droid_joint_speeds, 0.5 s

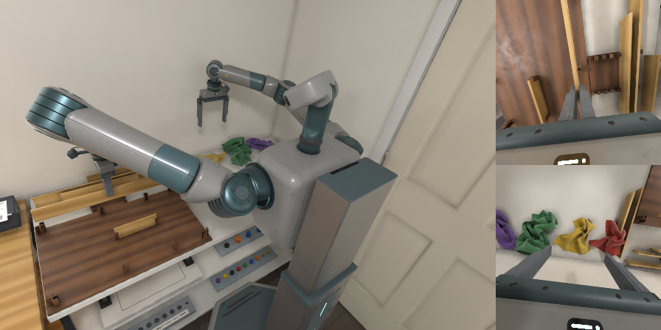R joints 99 16 -86 68 -85 99 -127, 718 -80 251, 0 0 -100, 0 100 0, 128. L joints -46 132 18 101 116 -52 -64, 573 457 112, 1 0 -100, 100 1 1, 7. Torso joints 681. Base. Camera -352 576 855, 63 -55 -56, -59 -80 12

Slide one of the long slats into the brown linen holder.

[0.00, 0.00, 0.00, -0.01, 0.00, 0.00, 0.00, 0.00, 0.47, -0.16, -0.44, 0.61, -0.39, 0.13, 0.37, 1.00, -0.002, 0.000, 0.000, 0.000]
